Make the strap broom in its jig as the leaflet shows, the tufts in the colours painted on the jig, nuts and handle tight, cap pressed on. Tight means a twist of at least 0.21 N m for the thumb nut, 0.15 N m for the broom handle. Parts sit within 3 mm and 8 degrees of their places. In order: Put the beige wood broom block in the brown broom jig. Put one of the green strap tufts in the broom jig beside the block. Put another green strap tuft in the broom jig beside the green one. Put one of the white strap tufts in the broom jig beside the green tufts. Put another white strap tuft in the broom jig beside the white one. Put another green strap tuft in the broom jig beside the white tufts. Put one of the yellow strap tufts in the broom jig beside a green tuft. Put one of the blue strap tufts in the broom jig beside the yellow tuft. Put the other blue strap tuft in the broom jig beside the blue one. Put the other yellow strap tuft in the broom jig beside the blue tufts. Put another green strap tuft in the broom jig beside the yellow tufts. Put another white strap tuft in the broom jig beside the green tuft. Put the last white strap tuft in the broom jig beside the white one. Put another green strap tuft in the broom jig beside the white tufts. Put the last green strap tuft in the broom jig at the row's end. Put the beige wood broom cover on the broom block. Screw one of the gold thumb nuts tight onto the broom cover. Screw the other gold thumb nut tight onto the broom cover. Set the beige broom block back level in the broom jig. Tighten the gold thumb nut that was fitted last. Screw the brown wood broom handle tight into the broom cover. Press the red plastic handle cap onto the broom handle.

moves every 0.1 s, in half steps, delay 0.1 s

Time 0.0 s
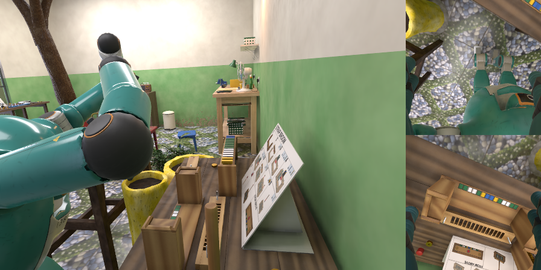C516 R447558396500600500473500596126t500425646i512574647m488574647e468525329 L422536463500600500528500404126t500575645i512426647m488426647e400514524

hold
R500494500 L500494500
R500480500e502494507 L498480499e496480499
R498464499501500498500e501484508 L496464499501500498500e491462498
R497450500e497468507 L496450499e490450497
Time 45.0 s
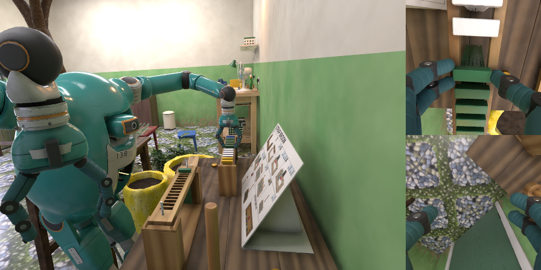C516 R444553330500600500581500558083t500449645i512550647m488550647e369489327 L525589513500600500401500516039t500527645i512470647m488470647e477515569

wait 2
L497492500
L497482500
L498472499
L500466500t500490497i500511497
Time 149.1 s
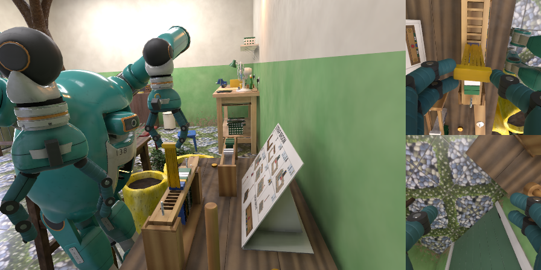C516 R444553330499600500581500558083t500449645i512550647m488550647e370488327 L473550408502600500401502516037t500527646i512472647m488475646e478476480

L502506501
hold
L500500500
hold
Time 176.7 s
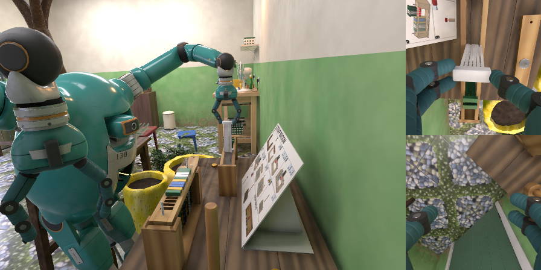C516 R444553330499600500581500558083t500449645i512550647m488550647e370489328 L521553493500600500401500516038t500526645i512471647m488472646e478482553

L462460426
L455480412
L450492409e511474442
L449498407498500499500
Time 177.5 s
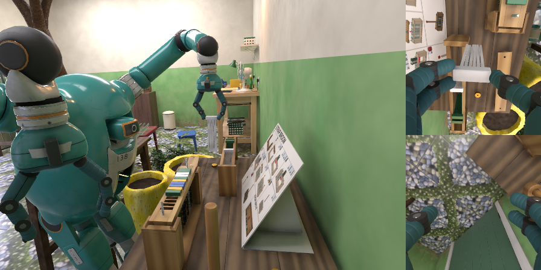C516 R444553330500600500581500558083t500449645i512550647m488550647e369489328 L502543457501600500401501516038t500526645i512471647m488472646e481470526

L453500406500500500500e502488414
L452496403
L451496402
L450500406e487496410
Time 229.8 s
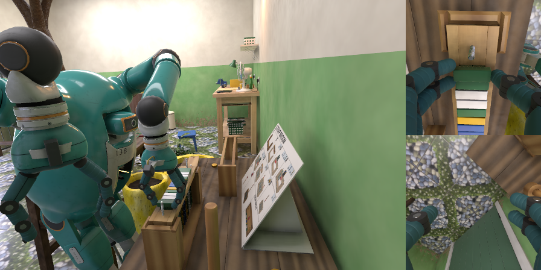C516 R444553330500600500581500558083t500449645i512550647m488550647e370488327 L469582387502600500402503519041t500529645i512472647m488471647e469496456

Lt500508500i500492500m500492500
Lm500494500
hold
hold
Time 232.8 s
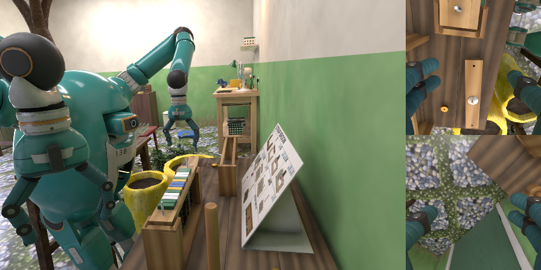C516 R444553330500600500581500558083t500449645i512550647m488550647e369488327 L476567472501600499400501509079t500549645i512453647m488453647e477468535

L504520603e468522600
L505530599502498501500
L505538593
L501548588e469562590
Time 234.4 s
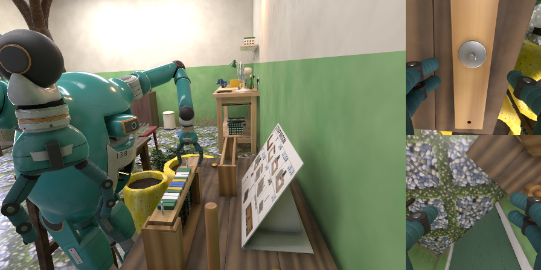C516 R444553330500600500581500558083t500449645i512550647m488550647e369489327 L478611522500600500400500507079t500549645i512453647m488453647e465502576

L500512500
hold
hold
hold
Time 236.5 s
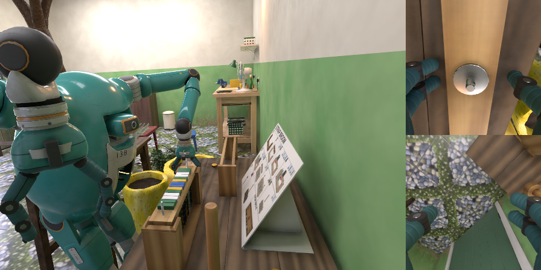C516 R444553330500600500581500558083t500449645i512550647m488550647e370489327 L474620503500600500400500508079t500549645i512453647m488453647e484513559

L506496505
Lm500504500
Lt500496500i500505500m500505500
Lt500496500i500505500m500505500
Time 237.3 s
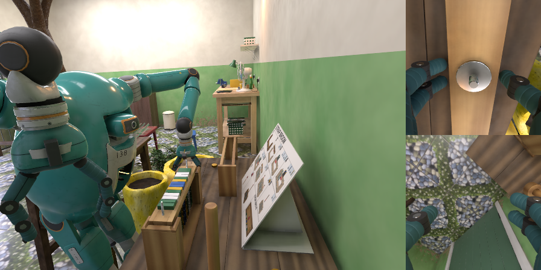C516 R444553330500600500581500558083t500449645i512550647m488550647e369489327 L475619503500600500400500508058t500538645i512463647m488463647e483512560

Lt500495500i500505500m500505500
Lt500499500i500505500m500505500
Lt500499500i500501500m500501500
Lt500488497i500509498m500509498
Lt500475493i500517496m500517496
Lt500468489i500524493m500524493
hold
Lt500469489i500525493m500525493
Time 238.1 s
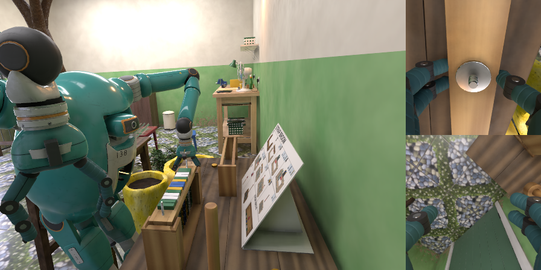C516 R444553330500600500581500558083t500449645i512550647m488550647e370489327 L475620503500600500400500508050t500534645i512467646m488467646e483512560

L500492500
L502482501
L500476503
L500472503
L502460501
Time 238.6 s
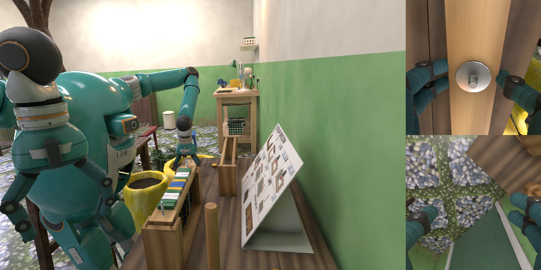C516 R444553330500600500581500558083t500449645i512550647m488550647e369489327 L475617504500600500400500508050t500533645i512467646m488467646e482510561

L502450501
L503438503e477454515
L503432500
L501438498
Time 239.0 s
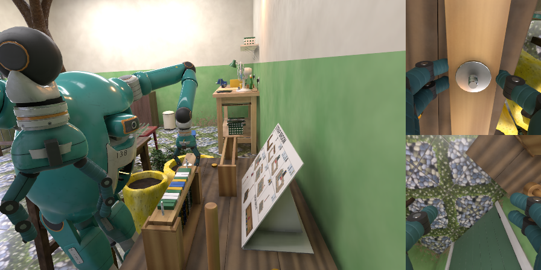C516 R444553330499600500581500558083t500449645i512550647m488550647e370489327 L476605504500600500400500508050t500533645i512467646m488467646e477501565

L501448498
L501456498e487454494
L501460498502502501500e492420468
Re498498499 L501460498e493400448
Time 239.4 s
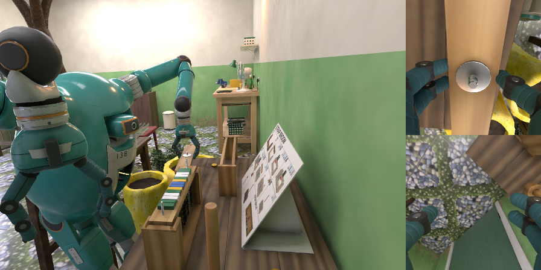C516 R444553330500600500581500558083t500449645i512550647m488550647e369489327 L476595504500600500400500508050t500533645i512467646m488467646e473495566

L503460500500500500500e485396445
L499466504e479430468
L508440499
L502440501e460474521
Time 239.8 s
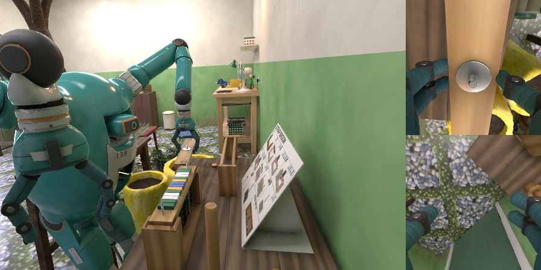C516 R444553329500600500581500558083t500449645i512550647m488550647e369489327 L476586504500600500400500509049t500533645i512467646m488467646e470476557

L503426500
L501422496e452476525
L497430485e469488516
L497440462e497492495
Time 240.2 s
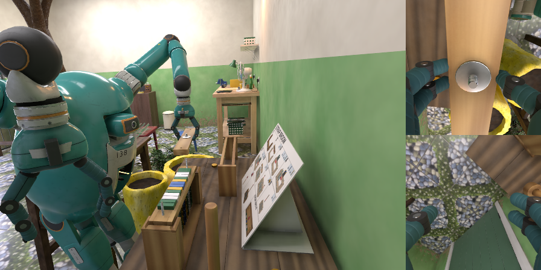C516 R444553330500600500581500558083t500449645i512550647m488550647e370489327 L477570503500600500400500509049t500533645i512467646m488467646e459470564

L501456442e526490467
L502476424500502500500e546488442
L500492418e554488426
L499500415500502500500
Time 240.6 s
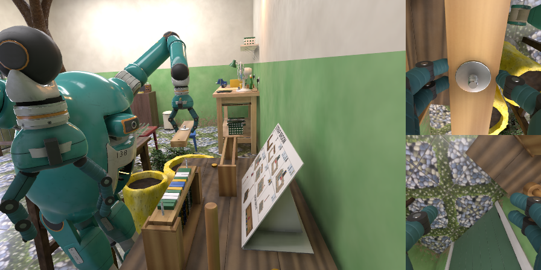C516 R444553330499600500581500558083t500449645i512550647m488550647e370489327 L476563490500600500400500509049t500533645i512467646m488467646e468468553

L500498413
L498502413499502502500
L498500413500504500500e526486410
L499498415498504499500
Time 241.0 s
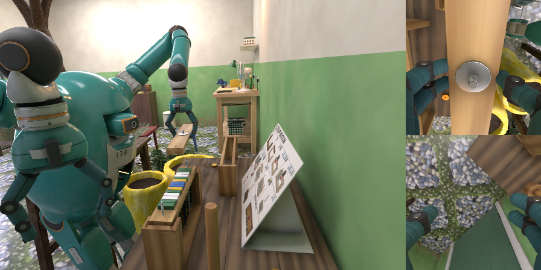C516 R444553330499600500581500558083t500449645i512550647m488550647e370489327 L476563472500600501401500511049t500533645i512467646m488467646e475465532

L499498415
L499496415e512496418
L498502413499502502500
L499500412
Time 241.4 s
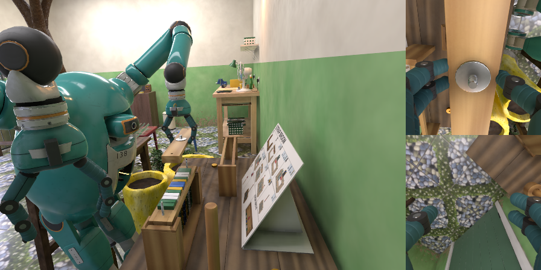C516 R444552330500600500581500558083t500449645i512550647m488550647e369488327 L475562453501600500401500512049t500533645i512467646m488467646e478464514

L499504415500502500500e505514420
L500496413498504499500
L499496415
L502492414498502499500e494514428
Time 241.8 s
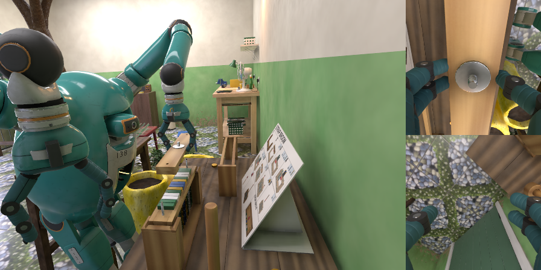C516 R444553330499600500581500558083t500449645i512550647m488550647e369489327 L475563434500600500401500515049t500533645i512467646m488467646e479468497

L501500419
L499506422498502499500
L498518439
L500522464
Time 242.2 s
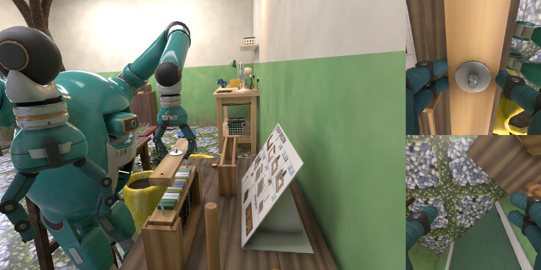C516 R444553330499600500581500558083t500449645i512550647m488550647e370488327 L475564417500600500401500516049t500533645i512467646m488467646e478473483

L500530487
L498528499e502510488
L500518500
hold
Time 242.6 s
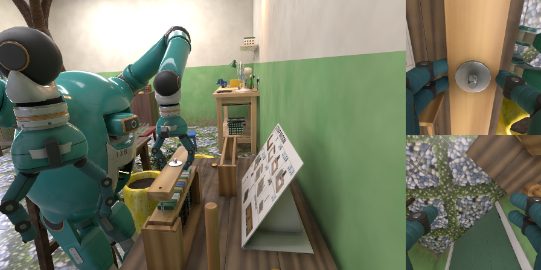C516 R444553330500600500581500558083t500449645i512550647m488550647e370488327 L474569414500600500401500516049t500533645i512467646m488467646e478476480

hold
hold
hold
L497504500
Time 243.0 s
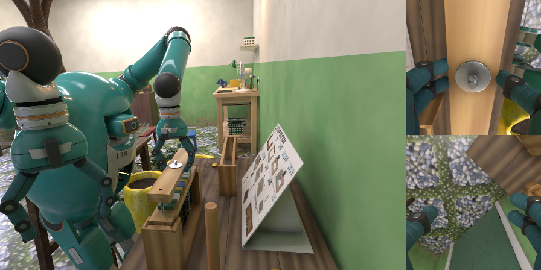C516 R444553330500600500581500558083t500449645i512550647m488550647e369489327 L475570414500600500401501516049t500533645i512467646m488467646e478476480

L496506499
L497508500
L498506499
L498506499
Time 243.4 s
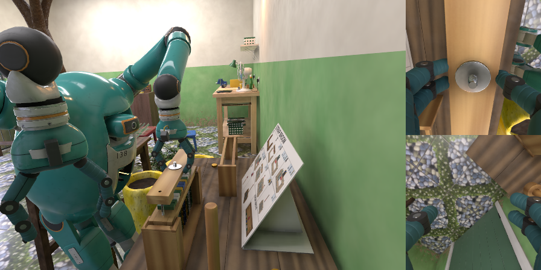C516 R444553330500600500581500558083t500449645i512550647m488550647e369489327 L474571414500600500401500516049t500533645i512467646m488467646e478477480

L500506500
hold
hold
hold
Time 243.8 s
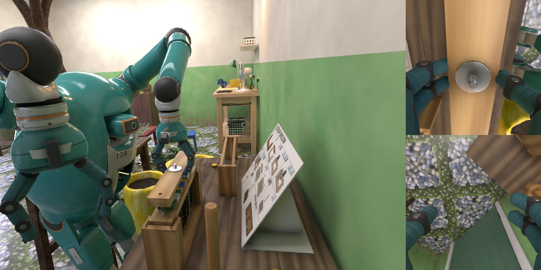C516 R444553330500600500581500558083t500449645i512550647m488550647e370489327 L474572414500600500401500516049t500533645i512467646m488467646e478477479

L500498500498500499500
hold
L500500500
L500504500
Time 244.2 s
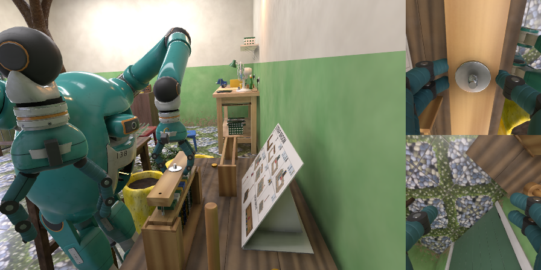C516 R444553330500600500581500558083t500449645i512550647m488550647e369489327 L474572414501600499401501516049t500533645i512467646m488467646e478477480

hold
L500504500
hold
hold
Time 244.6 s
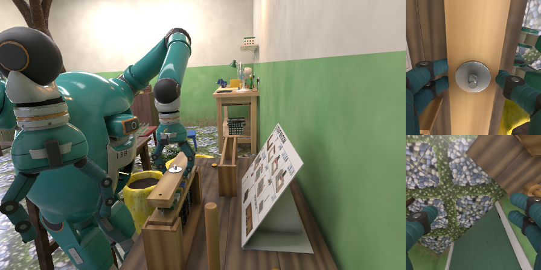C516 R444553330500600500581500558083t500449645i512550647m488550647e369489327 L474573414501600499401501516049t500533645i512467646m488467646e478477479

hold
L500504500
L500510500
L500512500501500498500
L500512500
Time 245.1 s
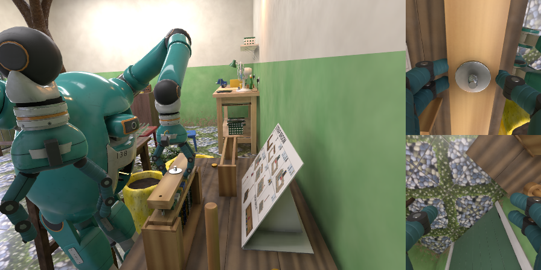C516 R444553330500600500581500558083t500449645i512550647m488550647e369489327 L474575414501600499401501516049t500533645i512467646m488467646e478478478

L501514498
L501514498t500470490
L500514500e498502493
L500514500
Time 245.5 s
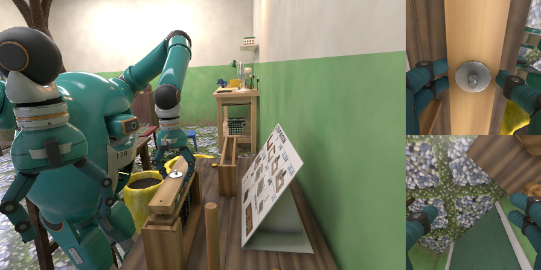C516 R444553330500600500581500558083t500449645i512550647m488550647e369489327 L474578414502600500401502516049t500533645i512467646m488467646e478479477

L500512500
L500508500
L502508501
L502508501
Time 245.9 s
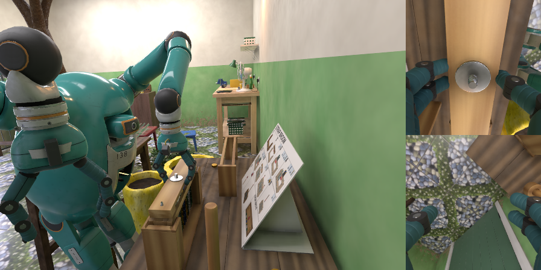C516 R444553330500600500581500558083t500449645i512550647m488550647e369489327 L474580414502600500401502516049t500533645i512467646m488467646e479480476

L500504500
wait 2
L500502500t500485497i500513498m500513498
Lt500501500i500501500m500501500
Lt500501500i500499500m500499500
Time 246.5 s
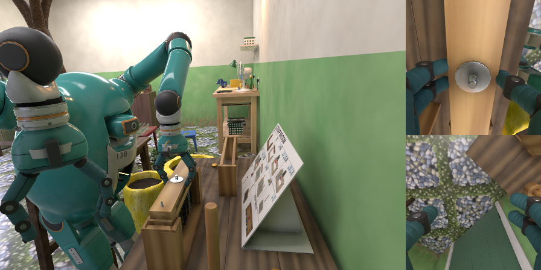C516 R444553330500600500581500558083t500449645i512550647m488550647e369489327 L474581414502600500401502516053t500535645i512465647m488465647e479481476

Lt500502500i500497500m500497500
Lt500503500i500496500m500496500
Lt500508500i500492500m500492500
Lt500509500i500492500m500492500
Li500494500
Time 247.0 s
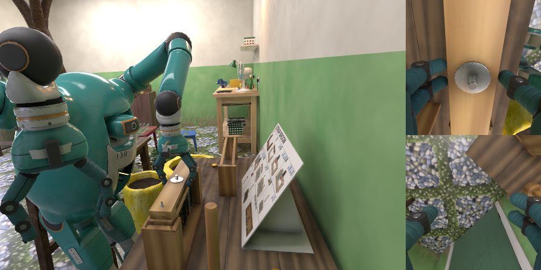C516 R444553330500600500581500558083t500449645i512550647m488550647e370489327 L474582414502600500401502516066t500542645i512459647m488459647e479481476

Lm500497500
hold
hold
Lt500500501
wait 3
L500490500
L500478500
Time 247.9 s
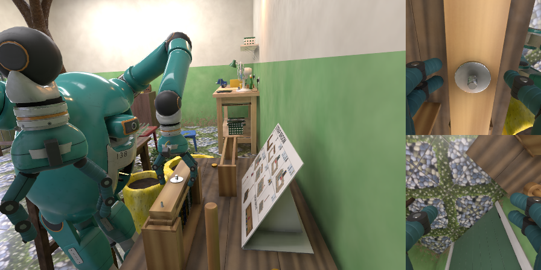C516 R444553330500600500581500558083t500449645i512550647m488550647e369489327 L474582414502600500401502516072t500545646i512456647m488456647e479481476

L500458500
L499442502
L500434510500496500500
L502440522500486500500e488458534
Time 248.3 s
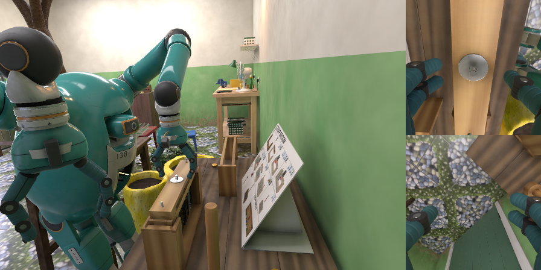C516 R444553330500600500581500558083t500449645i512550647m488550647e369489327 L474571414502600499401502515072t500545646i512456647m488456647e478475481

L509458540500460500500
L516478554500436500500
L517500568500422503500e491466544
L519498572499420502500
